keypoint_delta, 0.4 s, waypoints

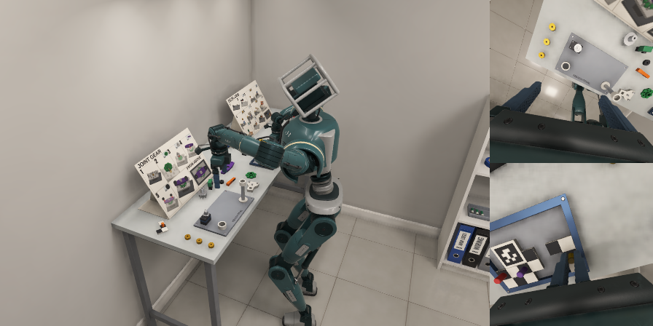R 165 1065 1874, 0 100 0, 52 0 85, 12. L -121 831 1240, 0 100 0, 20 0 98, 110. Base. Camera 1096, -1 52 85, 100 3 0

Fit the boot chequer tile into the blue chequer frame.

R500504500507500510495500490 L500500500 B500500500
